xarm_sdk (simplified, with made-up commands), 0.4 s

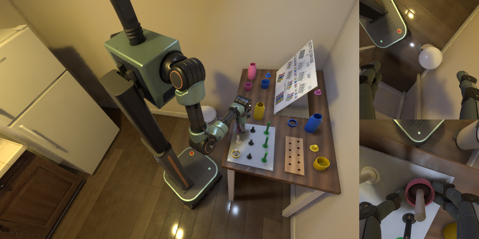R 328 -298 35, 0 0 -100, 66 75 0, 42, tips 0 -30 145, 12 29 146, -12 29 146. L 346 258 122, 0 0 -100, 50 87 0, 126, tips 0 75 145, 12 -74 147, -12 -74 147. Base. Camera -219 -645 994, 28 57 -77, 72 -66 -23
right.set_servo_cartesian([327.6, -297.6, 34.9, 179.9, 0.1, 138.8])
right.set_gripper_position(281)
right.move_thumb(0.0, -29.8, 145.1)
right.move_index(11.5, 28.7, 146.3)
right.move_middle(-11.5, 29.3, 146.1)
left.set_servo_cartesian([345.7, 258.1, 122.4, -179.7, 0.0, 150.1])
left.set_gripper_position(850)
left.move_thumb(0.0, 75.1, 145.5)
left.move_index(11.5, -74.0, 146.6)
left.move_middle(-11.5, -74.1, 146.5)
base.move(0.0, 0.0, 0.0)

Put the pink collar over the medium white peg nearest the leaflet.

right.set_servo_cartesian([327.6, -297.7, 34.7, 179.9, 0.1, 138.8])
right.set_gripper_position(349)
right.move_thumb(0.0, -35.7, 145.3)
right.move_index(11.5, 34.3, 146.6)
right.move_middle(-11.5, 34.9, 146.3)
left.set_servo_cartesian([346.1, 257.9, 122.4, -179.7, -0.1, 150.1])
base.move(0.1, 0.0, 0.0)
